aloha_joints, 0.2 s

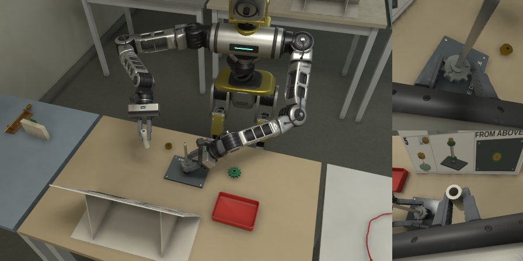R joints 80 72 -77 112 -118 50 35, 547 -289 188, 74 19 -64, 25 -97 0, 18. L joints 55 4 -58 66 -103 54 -40, 533 -140 57, 15 -78 -61, -98 -18 0, 49. Torso joints 417. Base. Camera 1282 129 1070, -66 -20 -72, -24 97 -5
[0.967, 0.073, -1.014, 1.145, -1.792, 0.934, -0.692, 0.45, 1.390, 1.253, -1.352, 1.961, -2.055, 0.867, 0.604, 0.17, 0.417, 0.000, 0.000, 0.000]

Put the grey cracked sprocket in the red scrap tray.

[0.984, 0.079, -1.013, 1.166, -1.794, 0.949, -0.664, 0.34, 1.390, 1.254, -1.352, 1.961, -2.055, 0.867, 0.605, 0.12, 0.417, 0.000, 0.000, 0.000]
